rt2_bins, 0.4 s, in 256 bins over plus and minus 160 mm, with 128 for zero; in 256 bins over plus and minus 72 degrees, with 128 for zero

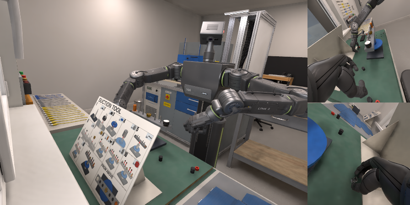R 602 -89 835, 0 0 -100, 39 92 0, 21, tips 12 23 104, 20 57 105, 5 56 105, -8 34 55, -18 33 50. L 440 211 982, -21 -15 -96, -57 82 0, 17, tips 14 -19 90, 14 -60 92, 5 -37 62, -8 -34 55, -18 -33 50. Base. Camera 998 533 1273, -66 -70 -27, -74 67 8

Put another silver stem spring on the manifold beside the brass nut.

0 127 128 126 128 128 128 190 128 129 128 128 127 128 128 127 128 128 128 128 128 128 128 128 128 128 128 128 128 200 128 128 128 128 128 128 128 128 128 128 128 128 128 128 128 128 128 128
